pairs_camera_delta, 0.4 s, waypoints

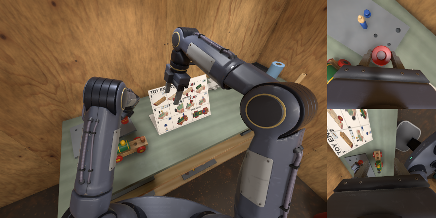R 35 -55 580, -16 73 66, 41 66 -63, 72. L -250 48 850, -40 44 80, 51 -62 59, 55. Base. Camera 770, 0 -69 -72

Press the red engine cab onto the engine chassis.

R: position x=+0 y=+0 z=+0 | L: position x=+53 y=+59 z=-82 rotation rx=-0.4 ry=-18.1 rz=-18.9 grip=-9 | base forward=+0 left=+0 turn_left=+0.0
